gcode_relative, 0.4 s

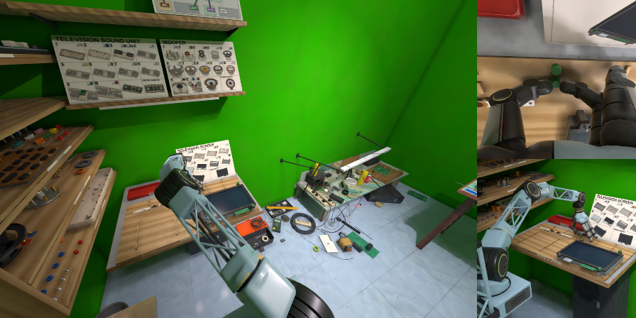R 943 156 27, 0 -9 -100, 0 -100 9, 10, tips 0 -18 158, 30 103 173, 0 15 160, -30 101 174. Base. Camera 22 167 840, 77 -34 -54, -40 -91 0

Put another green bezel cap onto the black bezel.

G91 G1 X-2.4 Y-0.6 Z20.3 A0.0 B0.0 C0.0 S0.0
